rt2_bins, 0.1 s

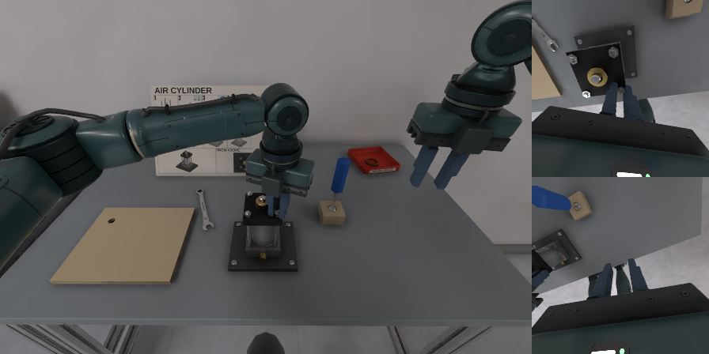R 419 -273 257, 0 0 -100, -17 -99 0, 28. L 441 -24 161, 0 0 -100, -38 -93 -1, 12. Base. Head 0 38. Camera 115 0 499, 79 0 -62, 0 -100 0

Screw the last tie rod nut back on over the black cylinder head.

0 128 128 128 128 128 128 190 128 128 128 128 128 101 255 128 128 128 128 128
